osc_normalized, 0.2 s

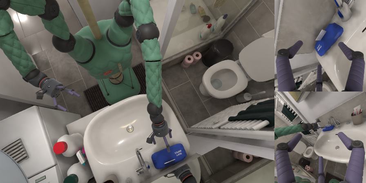R 359 -249 304, 83 55 -11, 55 -83 -4, 102. L 761 79 153, 80 -7 -60, -37 -84 -40, 101. Camera 607 -17 1055, -20 9 -98, 43 90 0

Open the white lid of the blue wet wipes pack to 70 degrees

done
